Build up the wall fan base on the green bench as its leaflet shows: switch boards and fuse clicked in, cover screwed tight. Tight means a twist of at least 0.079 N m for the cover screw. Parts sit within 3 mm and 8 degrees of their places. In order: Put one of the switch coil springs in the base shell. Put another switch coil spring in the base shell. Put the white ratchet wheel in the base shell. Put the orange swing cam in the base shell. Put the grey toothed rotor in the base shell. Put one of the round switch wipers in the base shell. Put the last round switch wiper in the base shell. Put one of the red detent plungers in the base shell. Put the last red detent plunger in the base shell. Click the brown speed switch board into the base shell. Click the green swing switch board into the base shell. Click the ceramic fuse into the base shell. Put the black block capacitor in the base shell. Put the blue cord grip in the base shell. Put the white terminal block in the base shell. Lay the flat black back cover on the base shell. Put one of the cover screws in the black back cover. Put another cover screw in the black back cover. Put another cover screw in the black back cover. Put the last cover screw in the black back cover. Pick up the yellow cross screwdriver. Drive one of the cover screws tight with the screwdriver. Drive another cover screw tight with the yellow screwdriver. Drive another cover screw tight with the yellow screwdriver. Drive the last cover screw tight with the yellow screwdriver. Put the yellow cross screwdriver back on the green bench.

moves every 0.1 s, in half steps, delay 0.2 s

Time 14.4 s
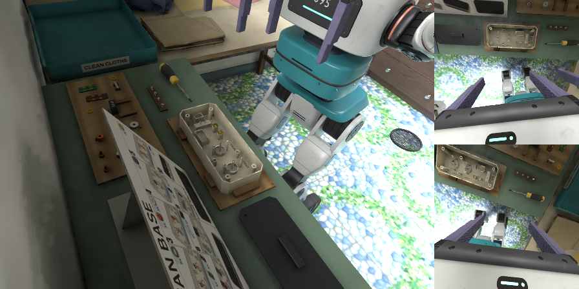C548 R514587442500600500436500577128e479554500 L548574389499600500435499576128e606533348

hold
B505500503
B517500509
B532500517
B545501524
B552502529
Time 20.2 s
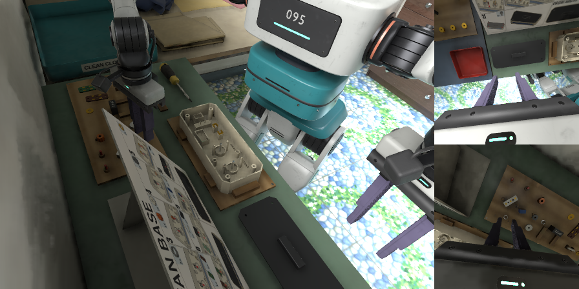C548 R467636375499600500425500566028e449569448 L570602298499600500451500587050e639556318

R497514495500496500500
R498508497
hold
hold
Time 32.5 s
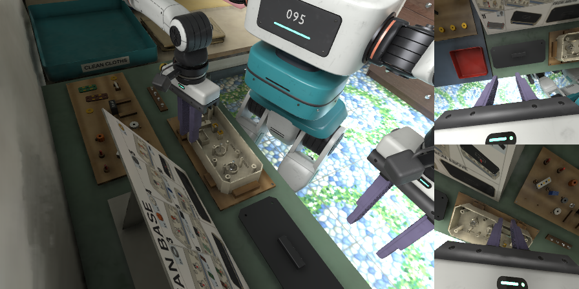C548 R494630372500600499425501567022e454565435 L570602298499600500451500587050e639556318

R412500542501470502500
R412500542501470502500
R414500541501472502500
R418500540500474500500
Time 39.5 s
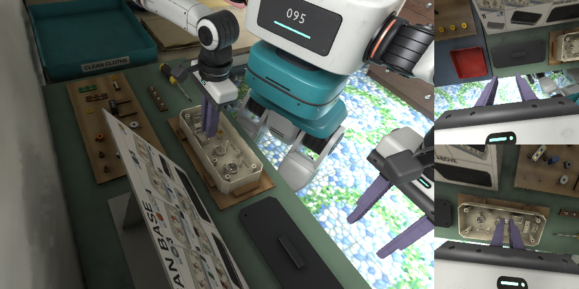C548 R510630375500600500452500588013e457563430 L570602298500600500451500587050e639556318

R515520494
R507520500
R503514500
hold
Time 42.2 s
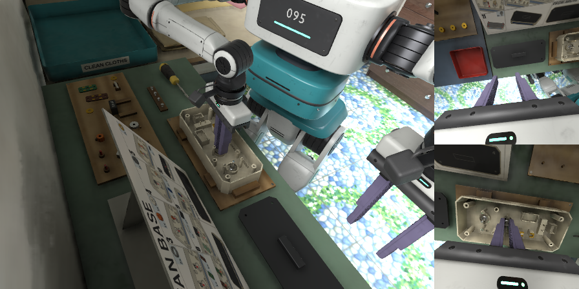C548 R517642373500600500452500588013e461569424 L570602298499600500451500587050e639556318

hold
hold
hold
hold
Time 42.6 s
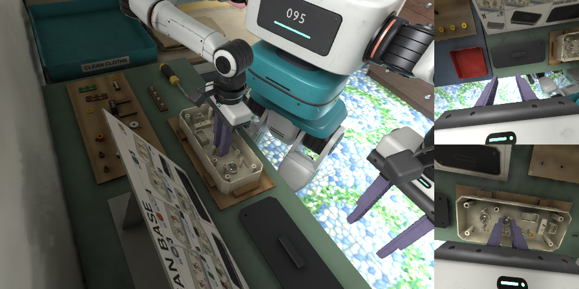C548 R517642373500600500452500588022e461569424 L570602298499600500451500587050e639556318

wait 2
R500492500500500500505
R500482500500500500504
R500468500
R498458501500502500505
R483452504500506500500
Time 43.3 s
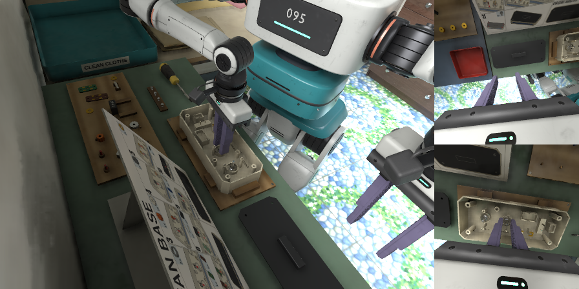C548 R517640372500600500452500588022e461568424 L570602298499600500451500587050e639556318

R465454513500512500503
R442470521500518500500
R422490528501522502505
R409500527500526500500
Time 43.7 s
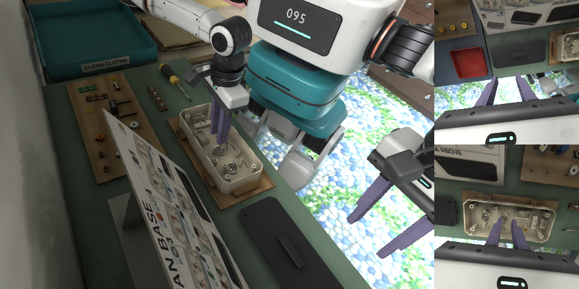C548 R513630374500600499456501590026e459563428 L570602298499600500451500587050e639556318

R405502528500530500500
R404502531501530502500e473498573
R404502533501530502503e479498571
R405500532500530500500e484502568
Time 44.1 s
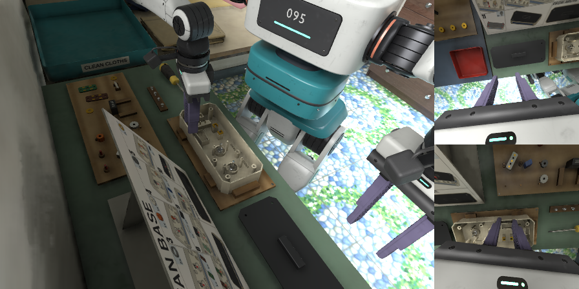C548 R494629380500600499475501597031e451564443 L570602298499600500451500587050e639556318

R407498531500528500500
R411498530501522502500
R417504529501518502500
R431518524501512502500
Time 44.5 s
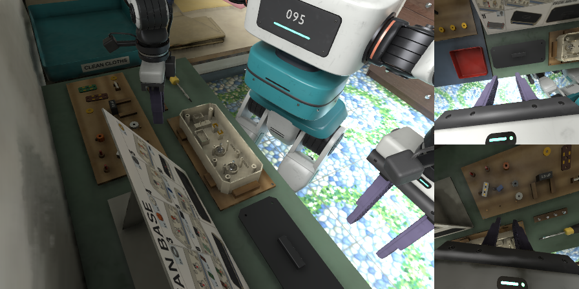C548 R473629386500600499497501600034e447564459 L570602298499600500451500587050e639556318

R449532518501508502504
R472542510
R491546501
R497536500
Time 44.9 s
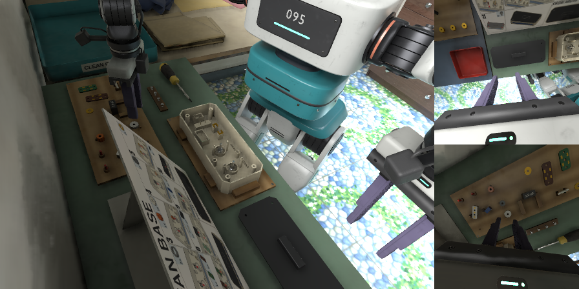C548 R458632392500600500508500600034e446567467 L570602298499600500451500587050e639556318

R500522500500500500497
R500510500
hold
R500500500500500500507
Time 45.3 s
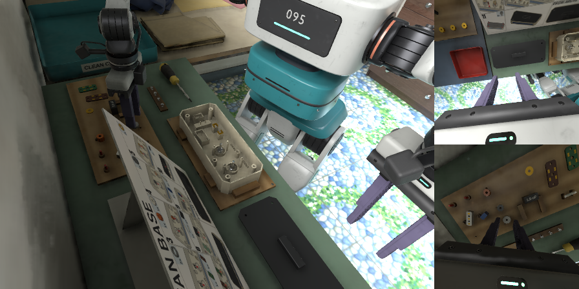C548 R456640392500600500508500600038e446570467 L570602298499600500451500587050e639556318

hold
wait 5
R500502500
R500506500
R500508500
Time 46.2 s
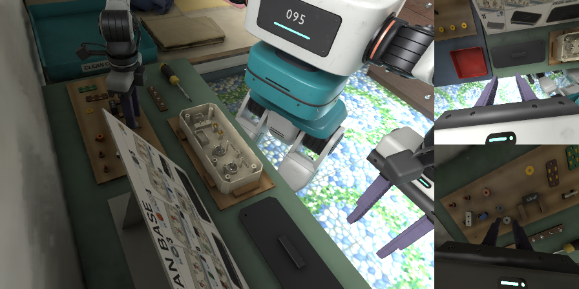C548 R456641392500600500508500600035e446570467 L570602298499600500451500587050e639556318

R499510498
R499510498
R500510500
R500510500
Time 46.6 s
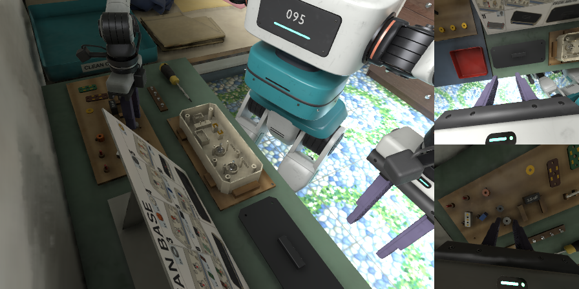C548 R456642392500600500508500600035e446571467 L570602298499600500451500587050e639556318

R500510500
R500508500
R500506500
R500504500
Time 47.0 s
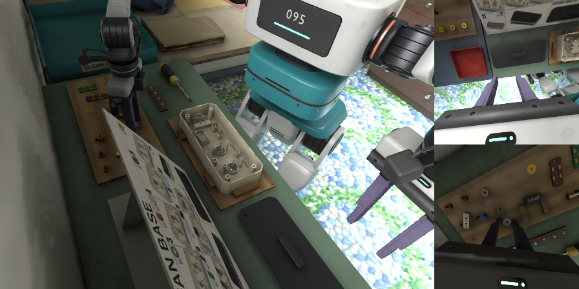C548 R456644392500600500508500600035e446572467 L570602298499600500451500587050e639556318

hold
R500502500
hold
hold
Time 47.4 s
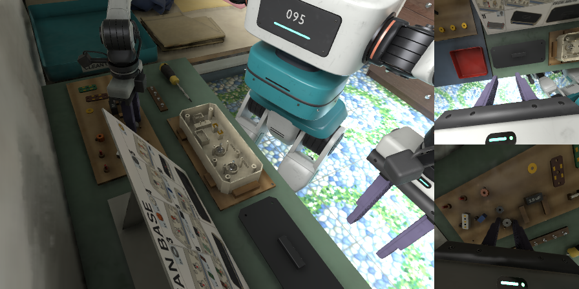C548 R456645392500600500508500600035e446572467 L570602298499600500451500587050e639556318

hold
R500498500500500500465
hold
R500500500
hold
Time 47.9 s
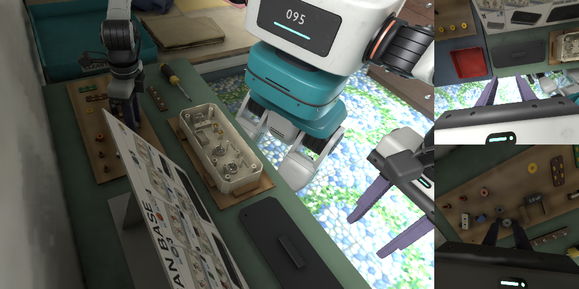C548 R456645392500600500508500600035e446572467 L570602298499600500451500587050e639556318

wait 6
R501494502
R501486502
R500470500
R499458498e501476502 Le500498500
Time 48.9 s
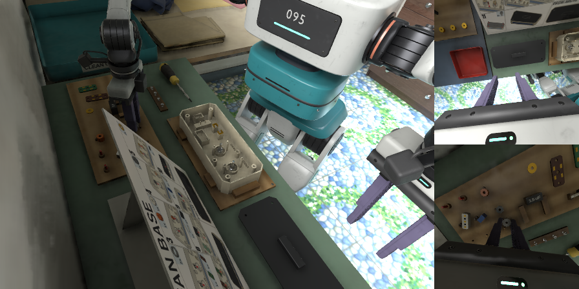C548 R456645392500600500508500600024e446572467 L570602298499600500451500587050e639556318

R503444498500496500500
R511440495500492500500
R535456480500486500500
R562476466500482500500
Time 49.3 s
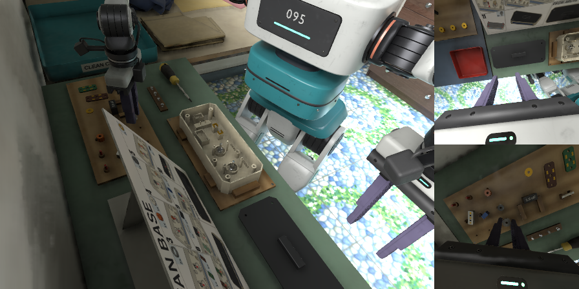C548 R456636392500600500507500600024e446567467 L570602298499600500451500587050e639556318

R579490459500478500500
R587496456500474500500
R592498453500472500500
R594500453499472498500e522490423
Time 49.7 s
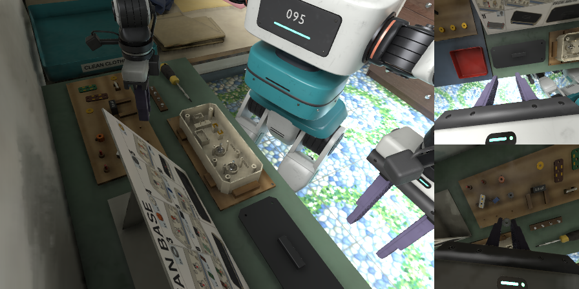C548 R468629386499600500494500600024e447565459 L570602298500600500451500587050e639556318

R595500455499472498500
R593500454499474498500
R591500456499476498500
R588498458499478498500
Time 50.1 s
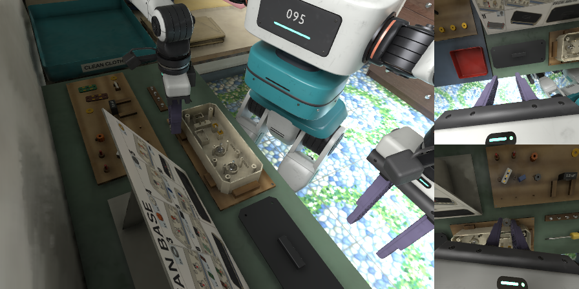C548 R489629376499600500472500596024e451563442 L570602298500600500451500587050e639556318

R583498459499482498500
R579500459500484500500
R572502464500490500500
R563506468
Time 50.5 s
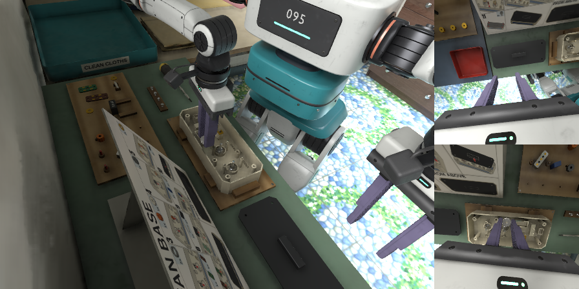C548 R509629367500600500457500590024e460563425 L570602298500600500451500587050e639556318

R547516477
R531522485
R514522492
R503518498
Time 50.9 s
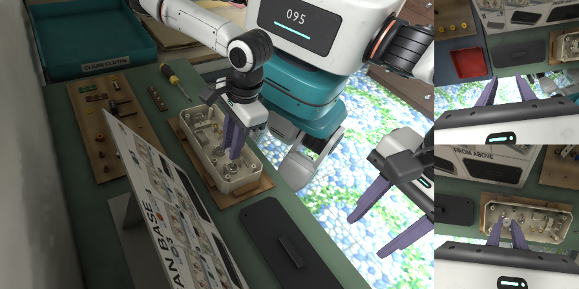C548 R524631359500600500453500588024e471564413 L570602298500600500451500587050e639556318

R500510500
hold
hold
hold
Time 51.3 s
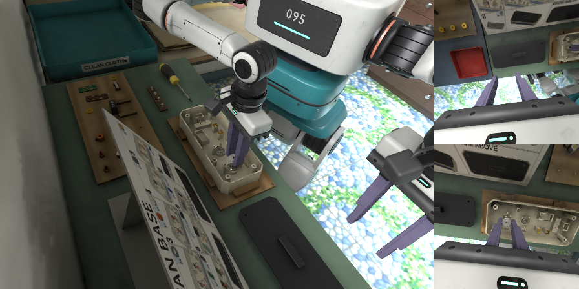C548 R525634359500600500453500588024e471566413 L570602298500600500451500587050e639556318

R500502500
R500504500
R500506500
R500506500
R500506500
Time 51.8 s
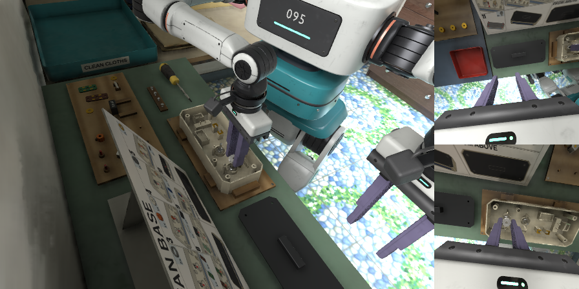C548 R525635359500600500453500588024e471566413 L570602298499600500451500587050e639556318

R500506500500498500500
hold
R498504501
R500506500
